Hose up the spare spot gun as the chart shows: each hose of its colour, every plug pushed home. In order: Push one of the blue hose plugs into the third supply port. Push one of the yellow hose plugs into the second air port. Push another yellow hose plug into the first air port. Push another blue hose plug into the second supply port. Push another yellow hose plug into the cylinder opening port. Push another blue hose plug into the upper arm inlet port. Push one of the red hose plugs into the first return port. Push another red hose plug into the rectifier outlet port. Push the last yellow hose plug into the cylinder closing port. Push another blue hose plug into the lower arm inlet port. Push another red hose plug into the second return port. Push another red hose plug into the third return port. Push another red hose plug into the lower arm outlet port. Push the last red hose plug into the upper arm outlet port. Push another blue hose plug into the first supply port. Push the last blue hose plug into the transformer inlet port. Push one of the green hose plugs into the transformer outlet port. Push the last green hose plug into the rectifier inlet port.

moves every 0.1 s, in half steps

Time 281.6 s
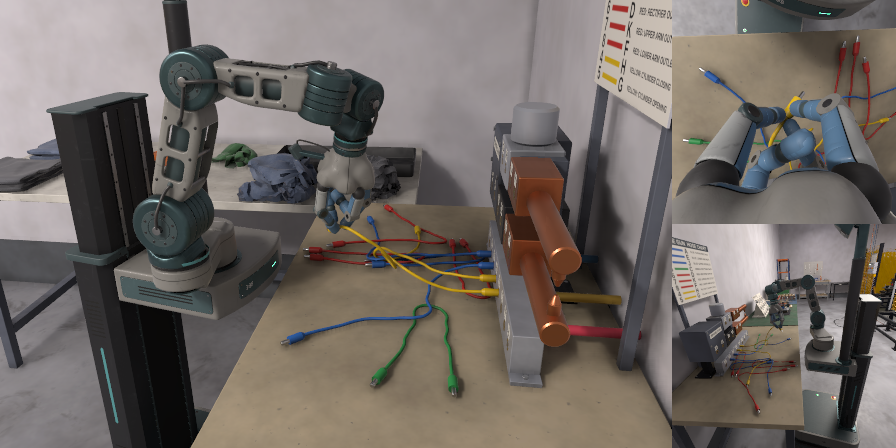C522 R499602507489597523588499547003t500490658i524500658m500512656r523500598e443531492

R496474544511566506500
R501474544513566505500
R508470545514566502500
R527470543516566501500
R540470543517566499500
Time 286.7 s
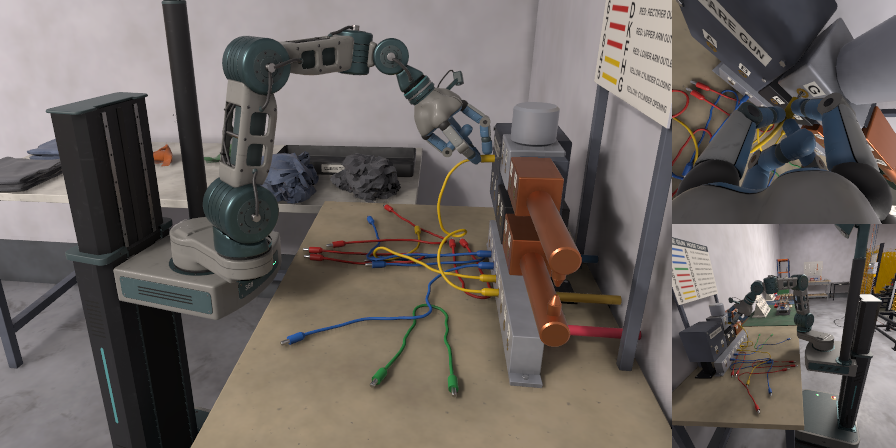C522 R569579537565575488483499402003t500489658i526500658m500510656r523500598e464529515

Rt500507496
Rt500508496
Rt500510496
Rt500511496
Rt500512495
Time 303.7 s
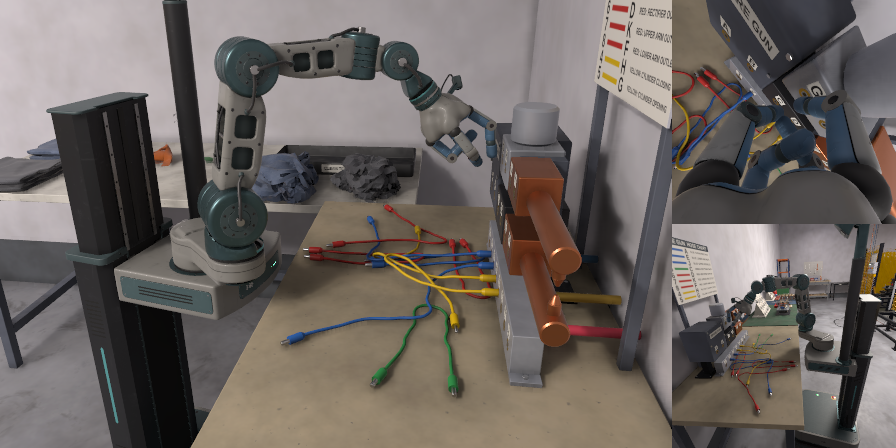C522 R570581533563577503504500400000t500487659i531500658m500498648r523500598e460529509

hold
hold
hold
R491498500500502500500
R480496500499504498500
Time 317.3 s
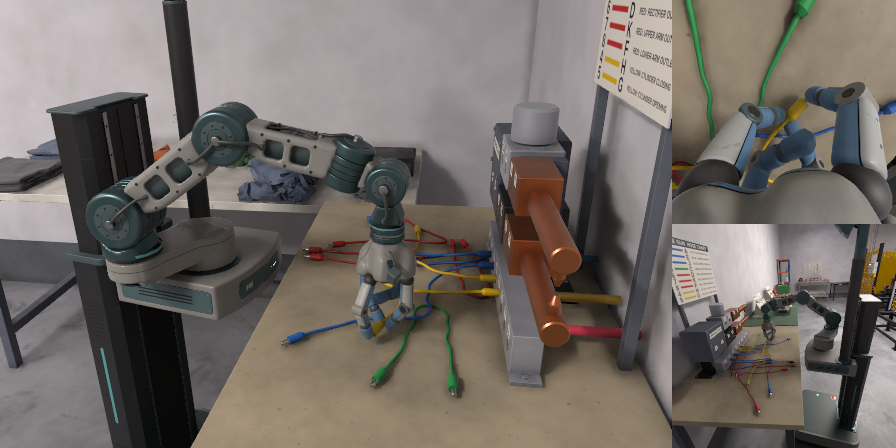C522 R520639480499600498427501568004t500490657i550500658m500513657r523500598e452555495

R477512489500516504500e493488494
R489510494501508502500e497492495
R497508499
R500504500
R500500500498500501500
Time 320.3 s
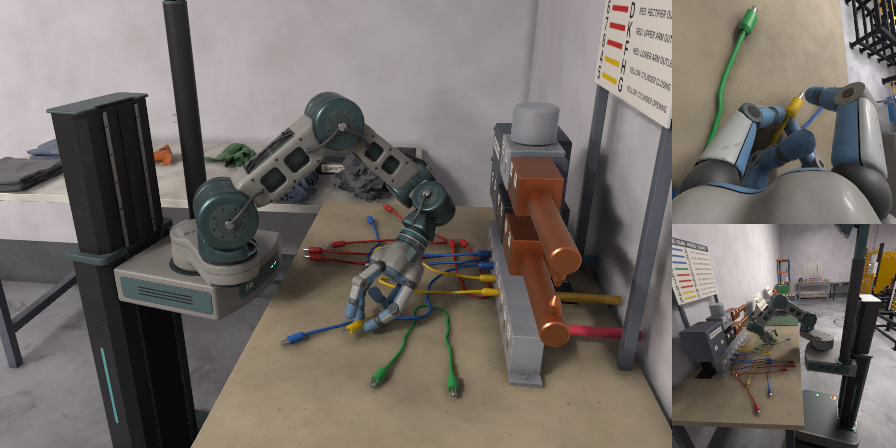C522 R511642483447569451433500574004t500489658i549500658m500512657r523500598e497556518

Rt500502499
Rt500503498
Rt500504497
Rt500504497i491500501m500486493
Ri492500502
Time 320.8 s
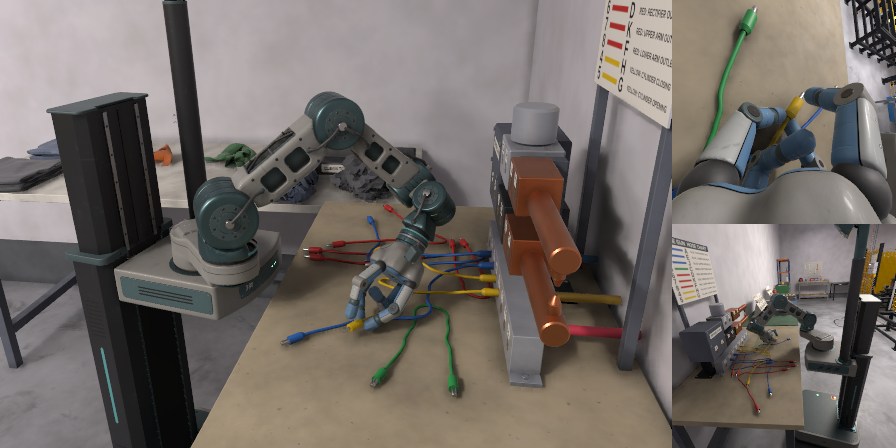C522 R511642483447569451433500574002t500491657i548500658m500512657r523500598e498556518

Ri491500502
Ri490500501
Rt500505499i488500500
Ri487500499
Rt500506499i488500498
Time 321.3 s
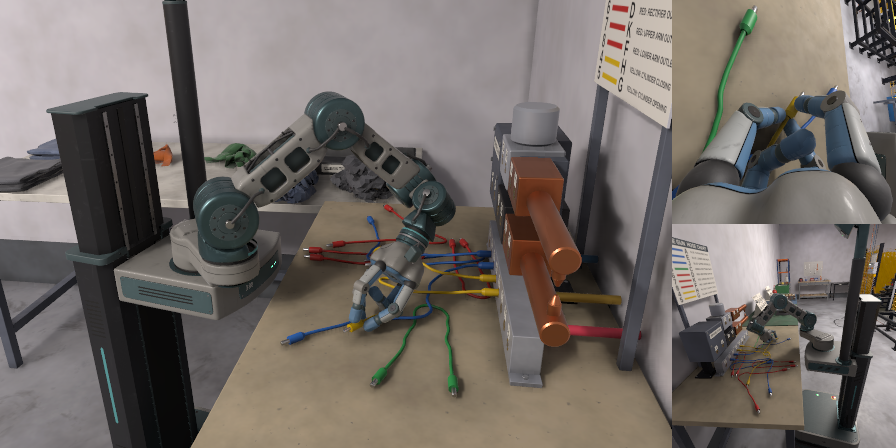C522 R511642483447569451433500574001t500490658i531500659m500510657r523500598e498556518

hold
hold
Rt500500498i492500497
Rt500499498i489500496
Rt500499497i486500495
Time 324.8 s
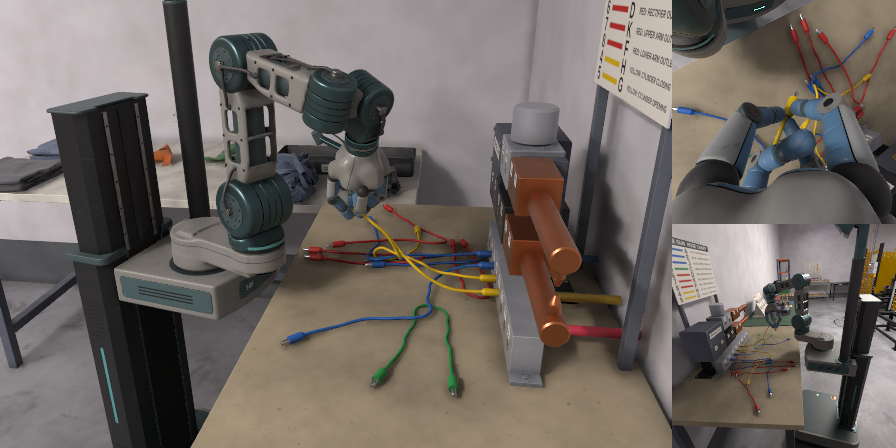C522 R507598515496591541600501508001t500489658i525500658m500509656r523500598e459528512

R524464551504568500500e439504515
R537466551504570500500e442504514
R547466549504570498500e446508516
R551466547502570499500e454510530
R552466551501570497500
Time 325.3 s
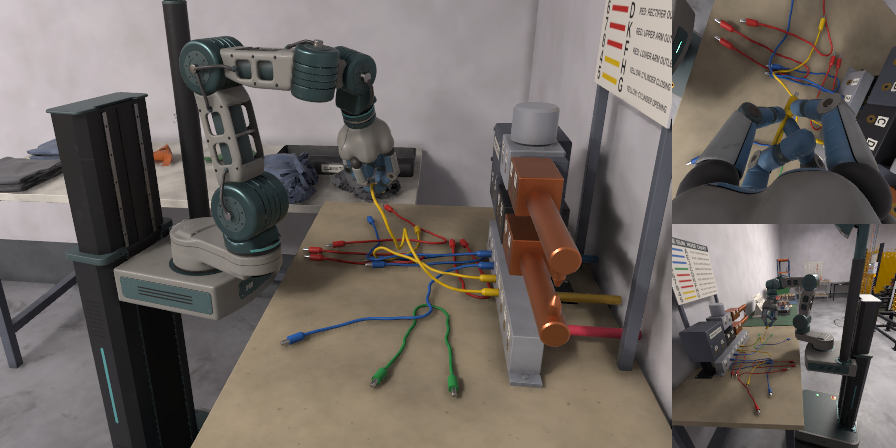C522 R519590527521591535585501447001t500489658i525500658m500509656r523500598e445529518

R555468552501568497500
R553468548503568496500
R553468544504568494500
R554470536507566486500
R557474528510562478500
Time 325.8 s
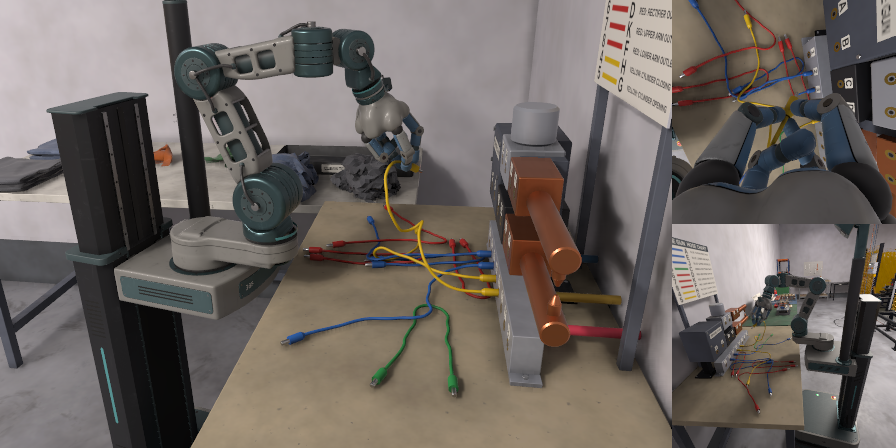C522 R534582538544588519539501408001t500489658i525500658m500509656r523500598e438534531

R557476518509558467500
R557480509507556459500
R557484504503554459500
R558486502499548461500
R557492500496538469500
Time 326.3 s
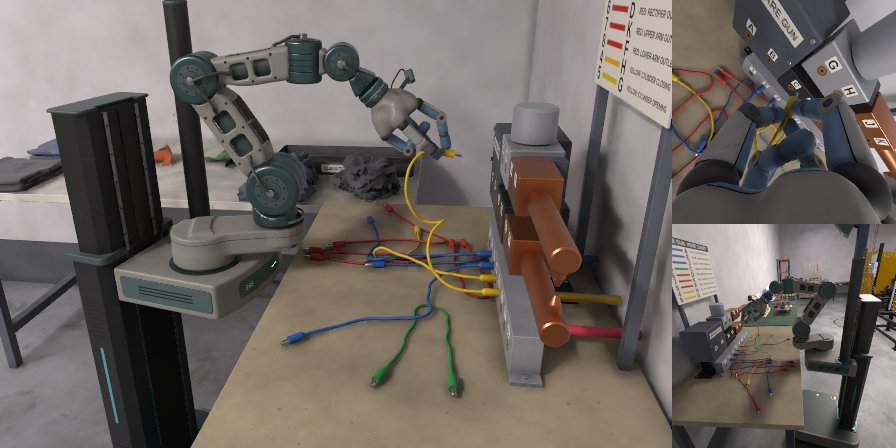C522 R550577540573568495493501400000t500489658i525500658m500509656r523500598e431539547

R555498494496526478500
R556504492496514486500
R553508491497506493500
R541508494
R527504496
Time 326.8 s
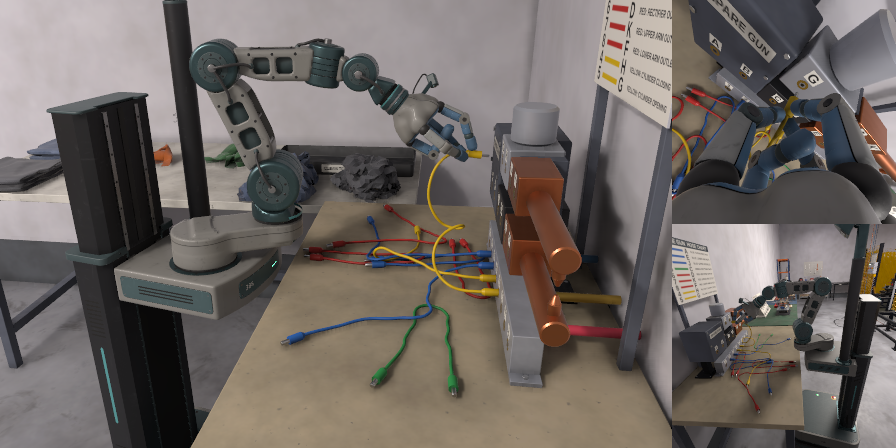C522 R562578538577562487483500401000t500489658i525500658m500509656r523500598e440533550

R514502498
hold
hold
hold
hold
R507500501500504500500
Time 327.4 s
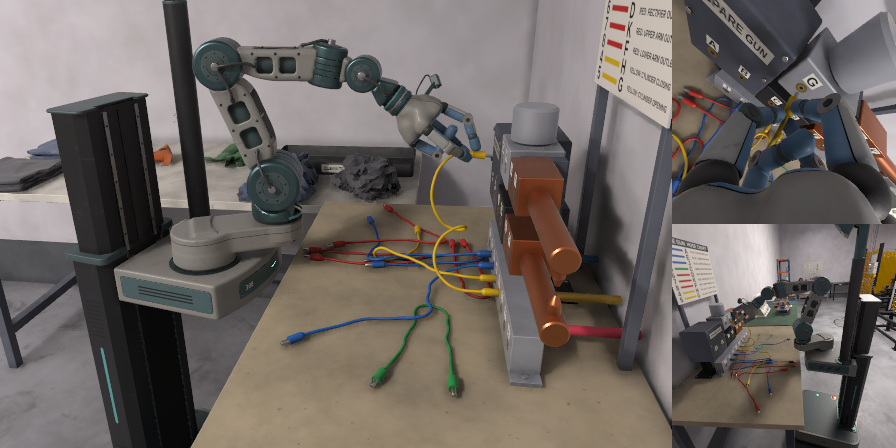C522 R564578537578562487483500401000t500489658i525500658m500509656r523500598e441532550

R514500502501508502500
R519500502499510503500
R516500501499510503500
hold
R502500499500504500500
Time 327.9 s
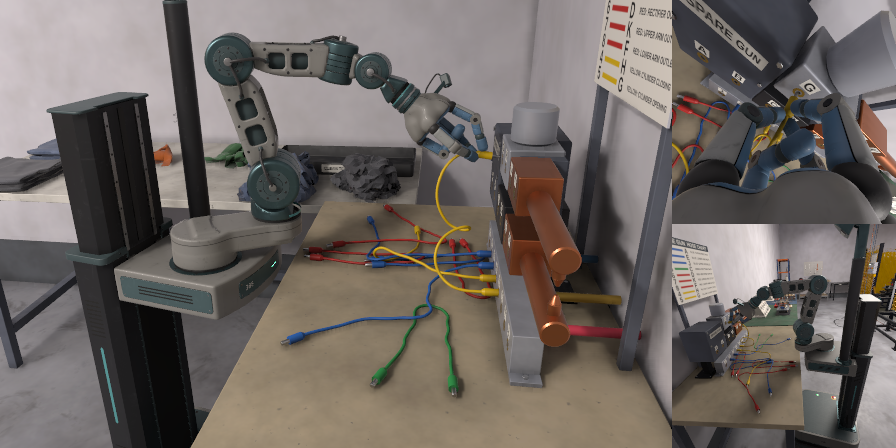C522 R567578538575563481476500403000t500490658i525500658m500509656r523500598e447530551

hold
hold
R503502496
R506506493
R507508492
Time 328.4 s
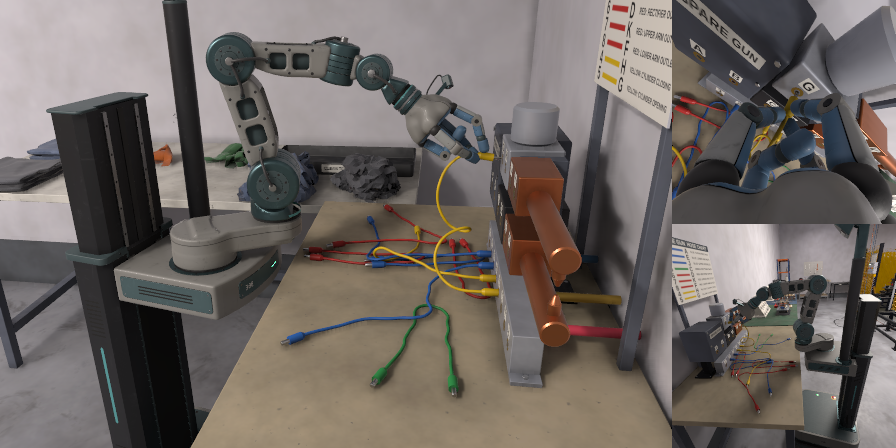C522 R568579537575563481476500403000t500490658i525500658m500509656r523500598e447530551

R506508495
R505506496
R501502497
Rt500502499i498500499
Ri497500499
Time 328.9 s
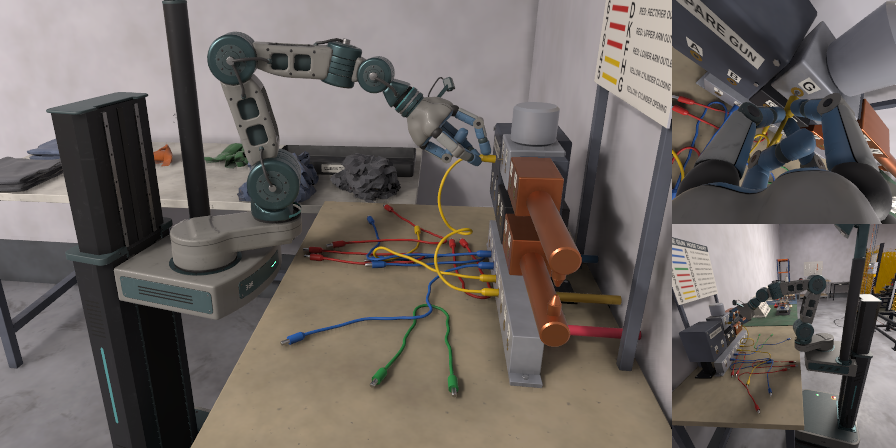C522 R569580536576563481476500403001t500489658i525500658m500509656r523500598e448530551

Rt500504498i496500498
Rt500506498
Rt500507497i495500498
R502500499t500509496i494500498
R504500498
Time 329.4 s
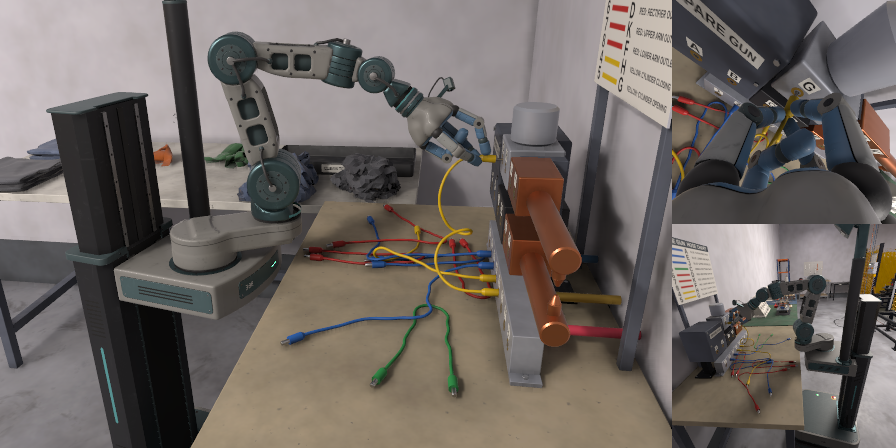C522 R569580536575563481476500403001t500489658i525500657m500509656r523500598e448530551

R506500499
R510500498
R512500497
R512500497
R512500497t500502499i499500501
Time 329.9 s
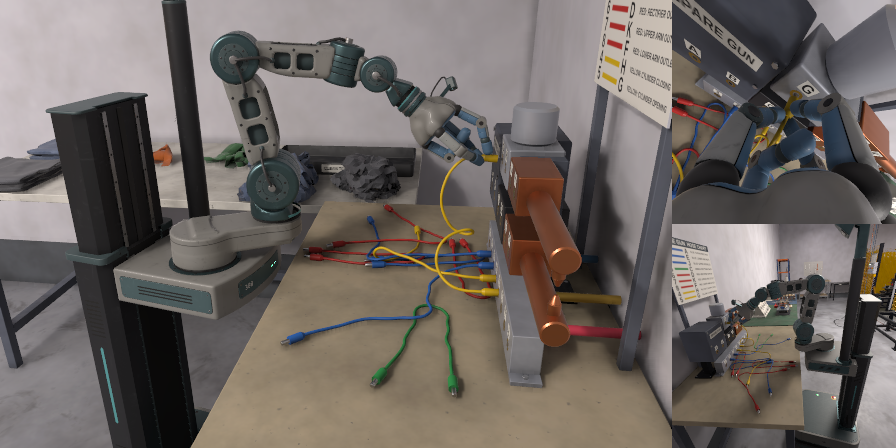C522 R570580536575563481476500403001t500489658i525500657m500509656r523500598e450529551

R512500497t500503498
Rt500504497
Rt500506496i498500500
Rt500507496i497500499
Rt500509495
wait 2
R508500498
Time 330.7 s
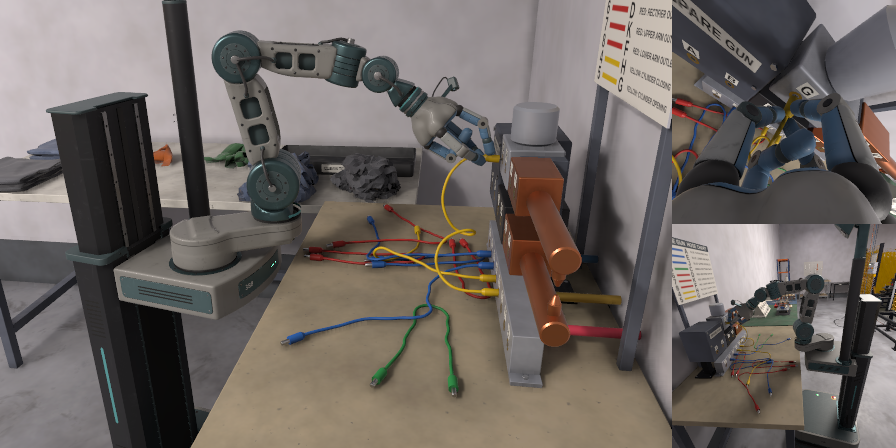C522 R571580536575563481476500403001t500489658i525500658m500508656r523500598e451529551

R512500497
R516500497
R522500494t500502500i499500500
R526502494t500504500
R532502494t500506500
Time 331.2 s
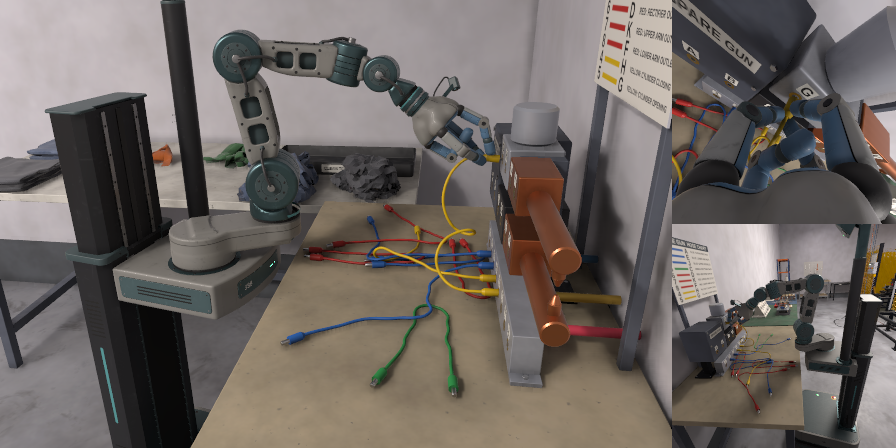C522 R571580536575563481476500403001t500488658i524500657m500508656r523500598e452529551

R534502493t500508499
R536502492t500510497i500500501
Rt500512494
hold
hold
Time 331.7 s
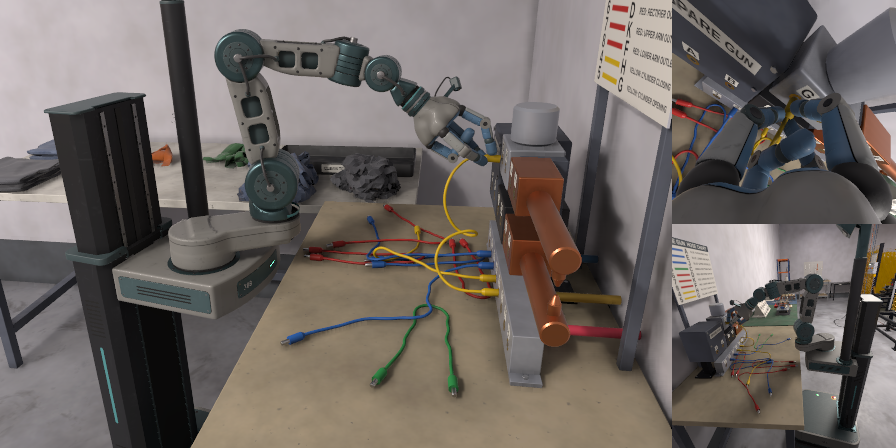C522 R572580536575564481476500403001t500490659i525500658m500509656r523500598e453529551

R533500491
hold
hold
hold
R529500491
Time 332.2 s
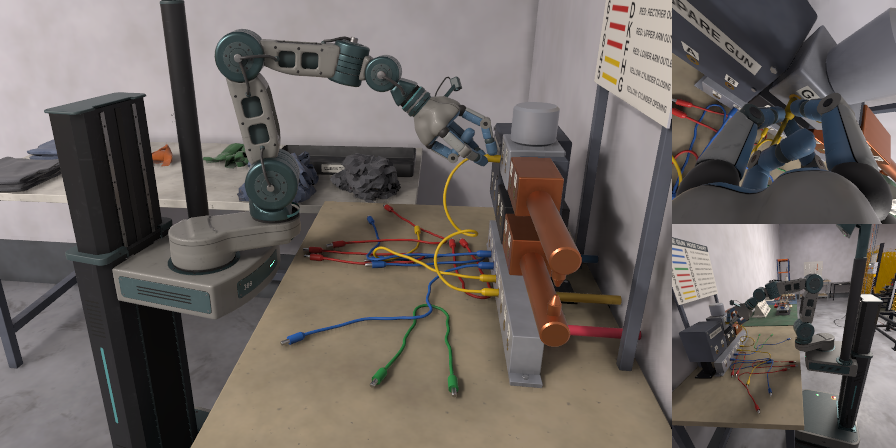C522 R572580536575564481476500403001t500490659i525500658m500510656r523500598e453529550

R521500493
R513500494
R503500496
R498498496
R495498498t500501498i498500499
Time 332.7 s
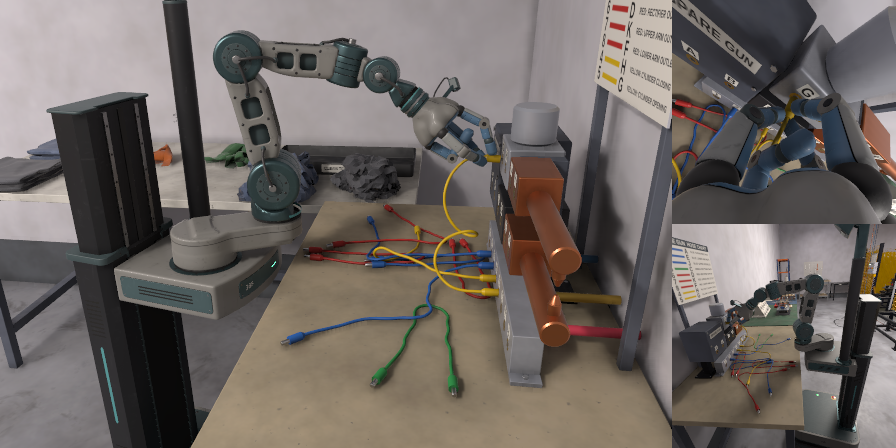C522 R571580536575563481476500403001t500490659i526500658m500510656r523500598e451529551

R495498498t500502496i496500498
Rt500502495i494500497
Rt500505493i492500496
Rt500508494i491500496
Rt500511495i489500495
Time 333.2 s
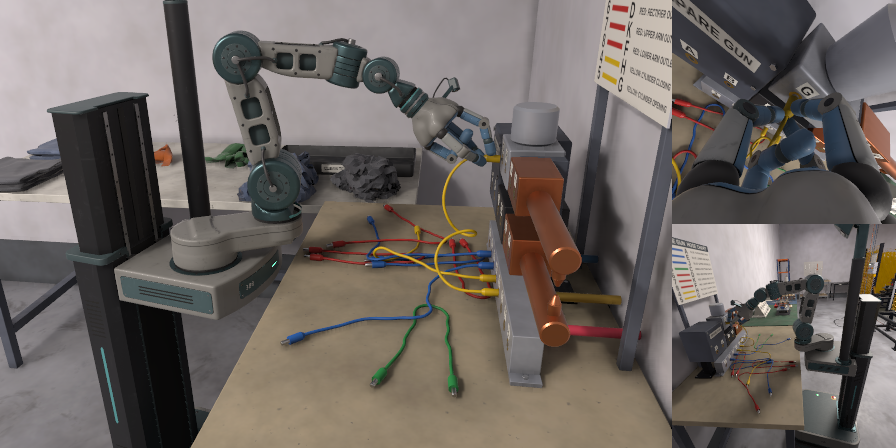C522 R571580535575563481476500403001t500488655i525500657m500508656r523500598e451529551

hold
hold
Rt500502502i499500501
Rt500503503
R498498501t500506502i498500502
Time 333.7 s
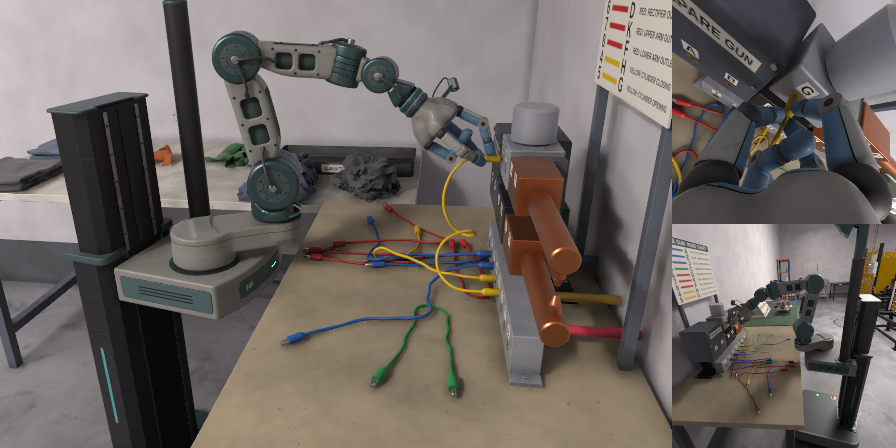C522 R571580536575563481476500403001t500489658i526500658m500509657r523500598e450529551

R502500499i496500501
R504500498t500507497i494500499
Rt500507494i493500497
hold
hold
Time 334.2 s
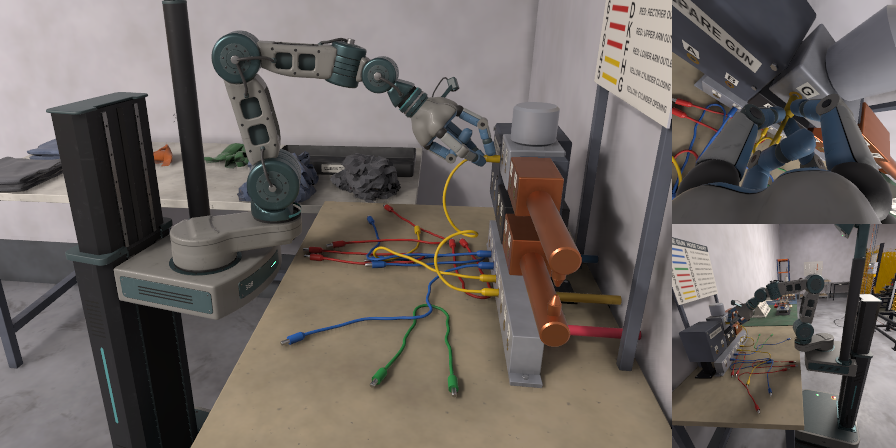C522 R571580536575563481476500403000t500490659i525500659m500509656r523500598e451529551

hold
Rt500502498i498500498
Rt500489498i502500499m500508500
Ri504500499
Rt500489498i505500500
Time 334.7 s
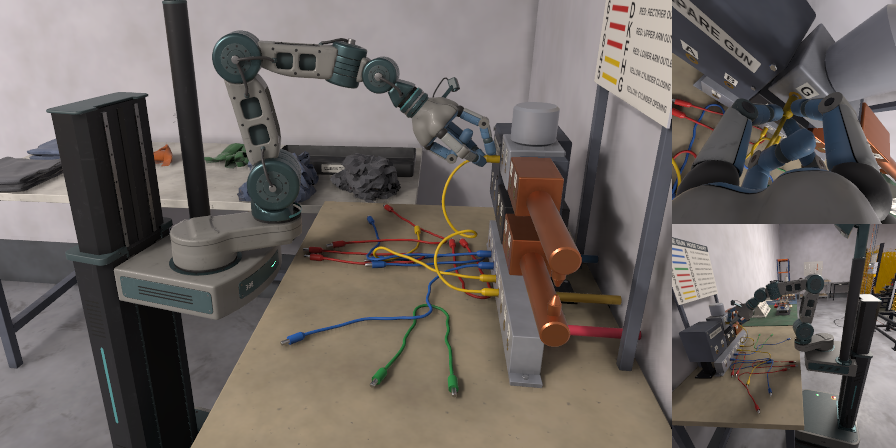C522 R571580535576563481476500403012t500482657i526500657m500512656r523500598e451529551

Rt500490500i503500501m500508500
Rt500497501i500500501m500508501
Rt500500501i499500500m500506501
Rt500503501
Rm500501501
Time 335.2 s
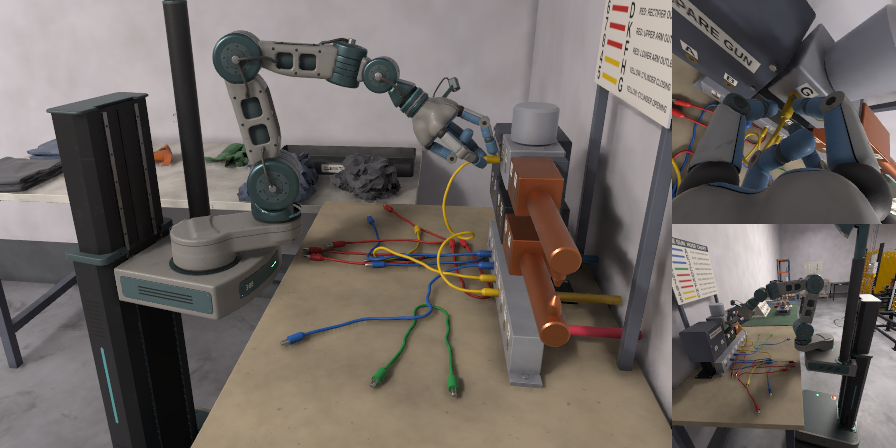C522 R571580535575563481476500403027t500477657i528500658m500522657r523500598e451529551

hold
Rt500501500
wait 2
R500498500501494502500
R497498499503490505500
R496498497502490508500
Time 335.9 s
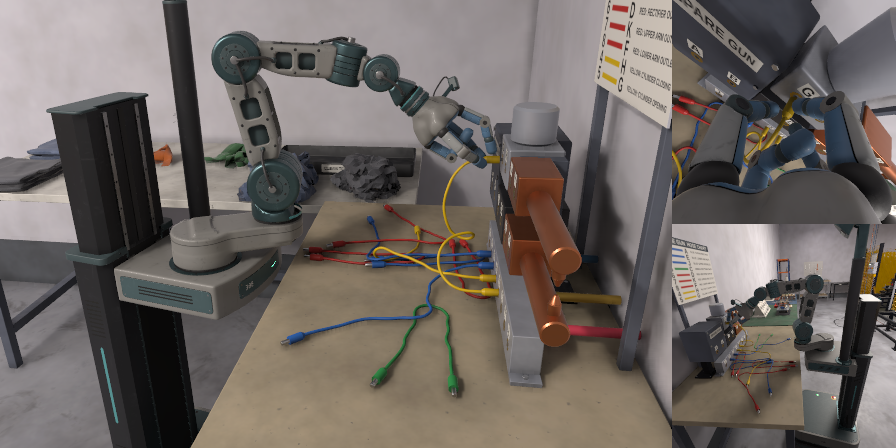C522 R571580535575565485480500402026t500478658i528500657m500522657r523500598e451529550

R497498499501490506500
R498498501502494504500
R499500498501498502500
R500500500
hold
hold
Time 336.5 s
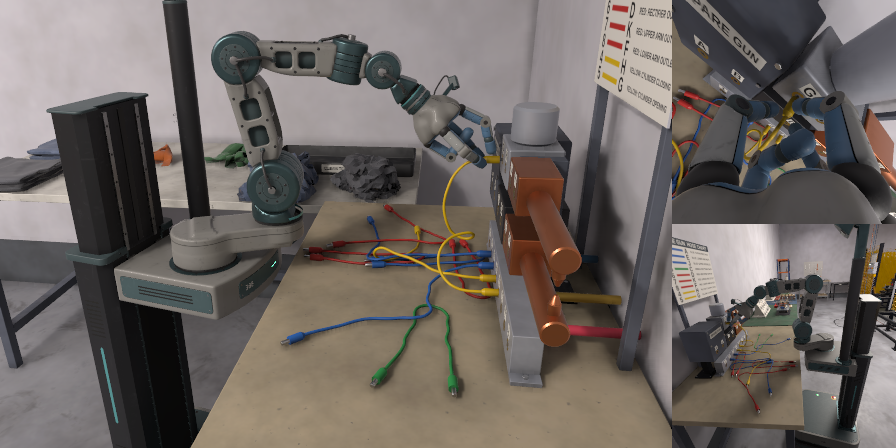C522 R570580536573567488483500401026t500478658i528500657m500522657r523500598e451529548

Rt500513500m500491499
hold
Rm500491499
Rm500489497
Rt500503499m500489496
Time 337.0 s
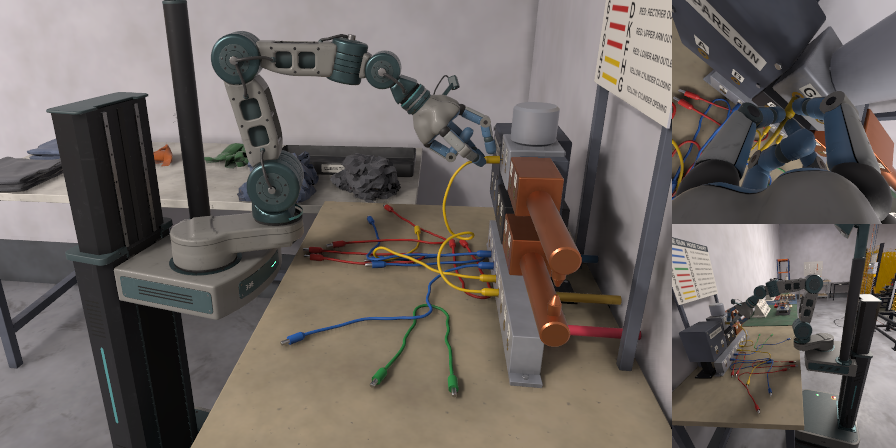C522 R570580536573567488484500401006t500489658i528500657m500514657r523500598e451529548

Rt500503498
Rt500505498m500490496
Rt500506497m500486493
Rt500507496m500485492
Rt500509495m500484490
Rt500510494m500484490
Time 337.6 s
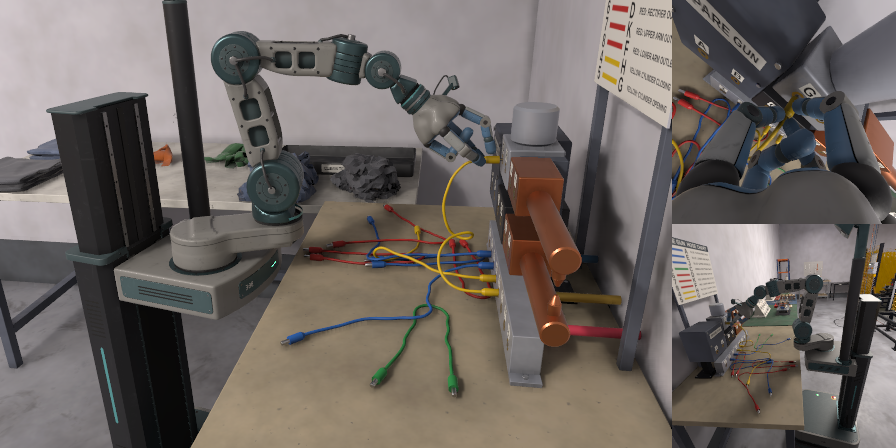C522 R570580536573567488483500401004t500489658i528500657m500511657r523500598e451529548

Rt500512493m500484490
Rt500514493
R502500499t500515492
R506500499t500517492
R512500497t500518491
R518500496
R526498494
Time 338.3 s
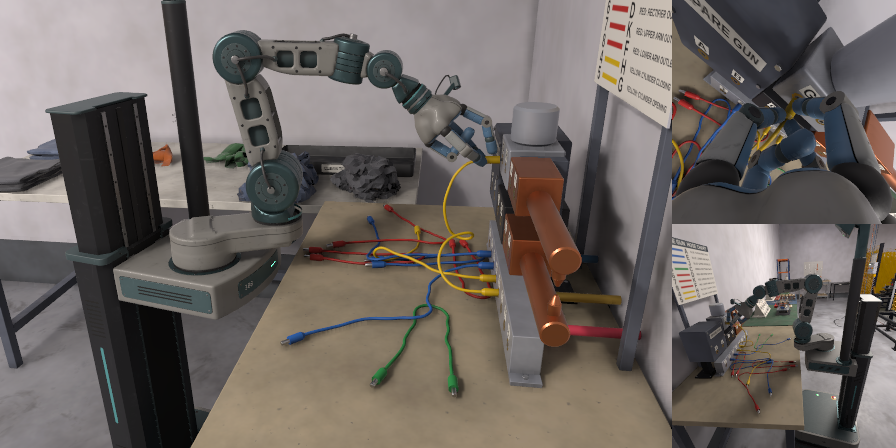C522 R571580536573567488484500401003t500490658i528500657m500512657r523500598e452529548

R532498494t500500499m500487494
R532500494
R528502494t500500498
R529502495t500502498
R528500498t500506497
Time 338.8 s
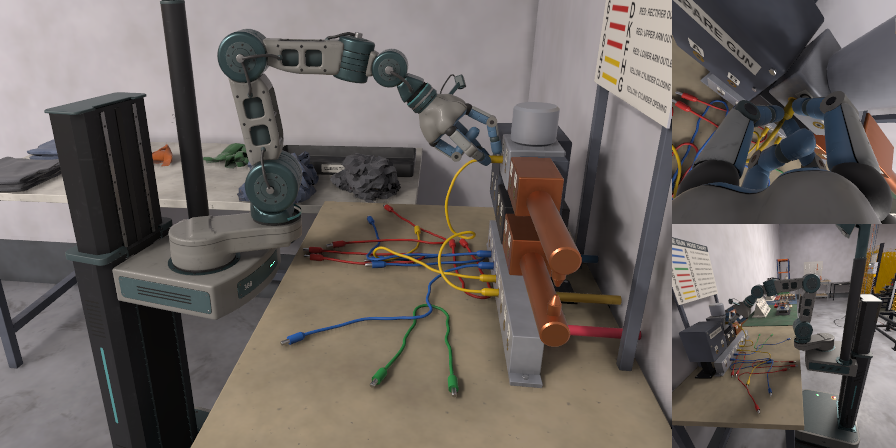C522 R573580535572568488483500401004t500487657i528500657m500510655r523500598e455529548

Rt500509497
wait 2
R523502498
R517502499
R508502498
R502502499
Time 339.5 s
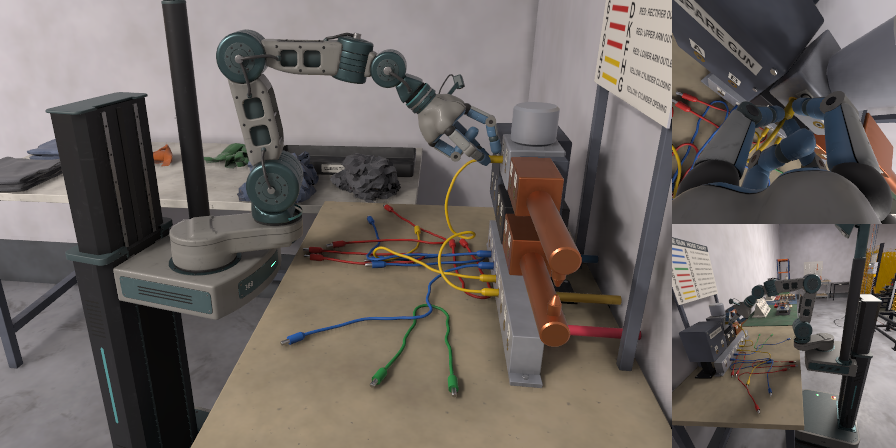C522 R573580535573567488483500401004t500488658i528500657m500511656r523500598e454529548

R497502499
R494502501t500505499
Rt500507497
Rt500510496
Rt500512494m500488494
Rt500513493
Rt500515491
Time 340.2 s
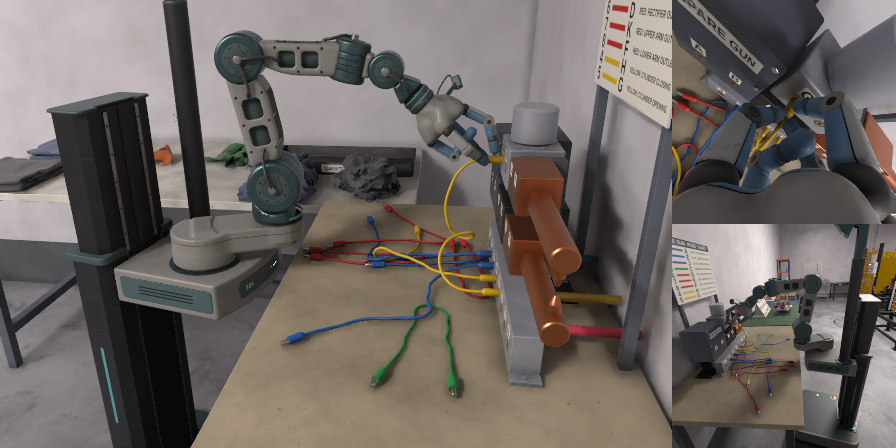C522 R572580535574567488483500401003t500488659i528500657m500511657r523500598e453529548

Rt500489498m500508500
hold
Rt500489498
Rt500490501m500508500
Rt500497501m500506500
